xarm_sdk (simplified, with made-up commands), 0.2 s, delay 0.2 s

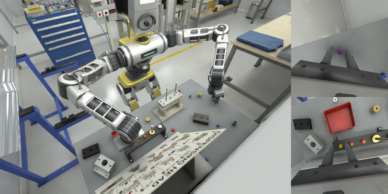R 441 -355 125, -26 0 -97, 1 100 0, 36. L 464 268 19, 13 22 -97, 86 -50 0, 38. Base. Camera 722 -428 714, -58 36 -73, 57 82 -5
right.set_servo_cartesian([441.4, -354.9, 125.4, -179.8, -15.1, 179.6])
right.set_gripper_position(277)
left.set_servo_cartesian([463.7, 268.0, 19.4, -179.9, -14.8, 59.7])
left.set_gripper_position(292)
base.move(0.0, 0.0, 0.0)

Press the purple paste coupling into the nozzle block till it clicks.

right.set_servo_cartesian([441.2, -355.0, 125.5, -179.8, -15.1, 179.6])
left.set_servo_cartesian([463.5, 268.0, 19.5, -179.9, -14.8, 59.7])
left.set_gripper_position(0)
